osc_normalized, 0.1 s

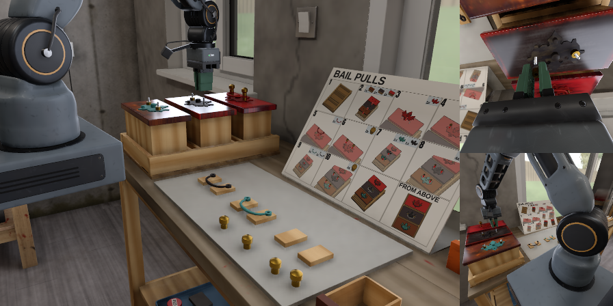R 514 130 205, 0 0 -100, 9 100 0, 12. Base. Camera -81 -795 376, 56 76 -32, 80 -60 0

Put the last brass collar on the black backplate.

[0.000, 0.001, -0.004, 0.000, 0.000, 0.000, 1.00, 0.000, 0.000, 0.000]
